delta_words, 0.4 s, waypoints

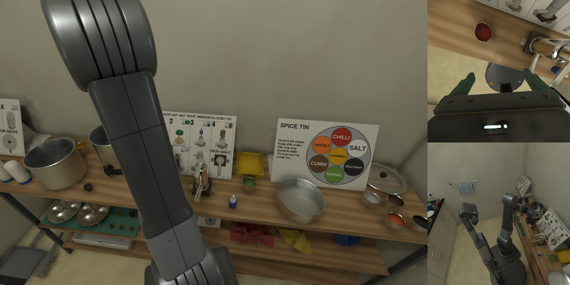R -193 571 491, 0 100 0, 97 0 24, 110. Base. Camera 1531, 0 65 76, 100 0 0

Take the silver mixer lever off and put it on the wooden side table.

R right 62 up 49 away 23 cw 12 close 40 B500500500
